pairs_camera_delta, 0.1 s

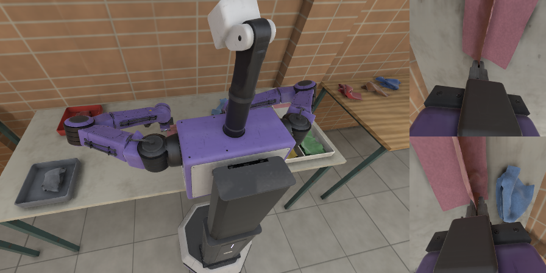R 120 -93 1160, -11 26 96, -17 -95 24, 6. L -221 -47 1085, -10 31 95, 18 94 -29, 2. Base. Camera 1667, 3 -65 -76

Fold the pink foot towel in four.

R: position x=+1 y=+14 z=-2 rotation rx=+4.2 ry=-0.7 rz=+0.8 grip=-1 | L: position x=+1 y=+18 z=+1 rotation rx=+3.5 ry=-0.5 rz=+0.6 grip=+1 | base forward=+0 left=+0 turn_left=+0.0
